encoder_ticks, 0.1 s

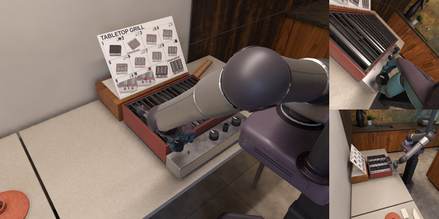R joints -92 67 -47 108 23 48 115, 331 217 160, 0 0 -100, 21 -98 0, 30, tips 15 24 124, 24 69 125, 6 70 125, -10 43 56, -22 42 51. Torso joints 868. Base. Camera -126 641 833, 61 -48 -64, -62 -79 1
1002,2808,1517,3275,2311,2596,3359,30,15,24,124,24,69,125,6,70,125,-10,43,56,-22,42,51,868,0,0,2048

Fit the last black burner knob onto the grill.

1042,2813,1517,3282,2341,2630,3390,16,16,44,119,23,59,123,6,58,122,-10,43,56,-21,41,51,868,0,0,2048
